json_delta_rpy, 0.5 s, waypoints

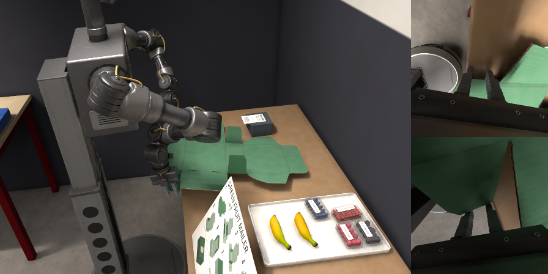R 217 -87 803, 20 -5 -98, 94 -27 21, 26. L 323 363 804, 21 -4 -98, 96 -18 21, 26. Base. Camera 166 -1257 1835, 15 82 -55, 98 -21 -5

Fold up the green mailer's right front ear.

{"right": {"position": {"x": 0.4, "y": -2.4, "z": 4.9}, "rotation": {"roll": -0.2, "pitch": 0.1, "yaw": -5.8}}, "left": {"position": {"x": -0.2, "y": 0.0, "z": 5.0}, "rotation": {"roll": 0.0, "pitch": -0.2, "yaw": 5.6}}}
